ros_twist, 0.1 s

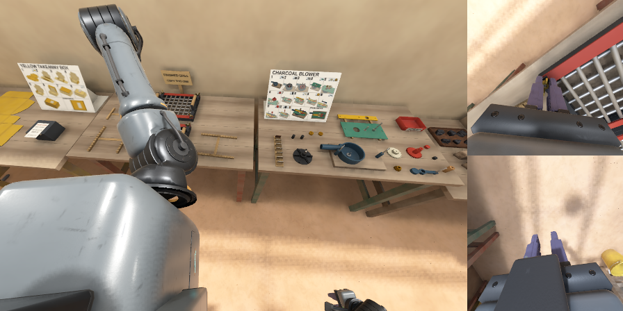R 554 -130 771, 0 -1 -100, 0 -100 1, 24. L -103 567 878, 0 0 -100, -55 84 0, 13. Base. Head 85 58. Camera 166 69 1610, 5 53 -85, 100 -9 0

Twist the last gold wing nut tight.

right_twist: {linear: {x: 0.000, y: 0.000, z: 0.000}, angular: {x: 0.00, y: 0.00, z: 0.00}}
right_gripper: {position: 0.024}
left_twist: {linear: {x: 0.000, y: 0.000, z: 0.000}, angular: {x: 0.00, y: 0.02, z: -1.97}}
left_gripper: {position: 0.000}
cmd_vel: {linear: {x: 0.000, y: 0.000}, angular: {z: 0.00}}
head: {pan: 0.00, tilt: 0.00}
